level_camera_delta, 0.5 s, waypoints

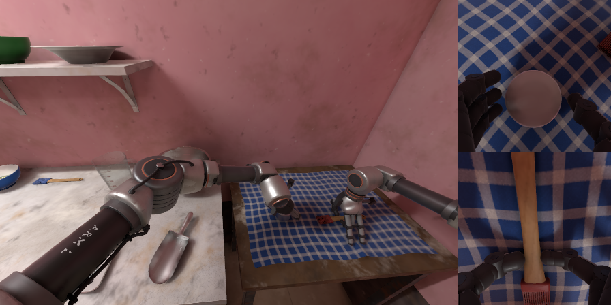R 463 619 420, 0 100 0, 8 0 -100, 16, tips 0 -19 129, 23 99 133, 0 14 130, -23 99 132. L 229 574 438, 38 85 37, 70 0 -71, 80, tips 0 50 145, 23 -48 147, 0 -48 147, -23 -48 147. Base. Head -5 34. Camera 621, 0 55 83, 100 0 0

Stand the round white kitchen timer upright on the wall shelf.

R500501501501500500485t500503498i500491507m500494497r500490507 L500508500500500500491t500495500i500504500m500504500r500504500
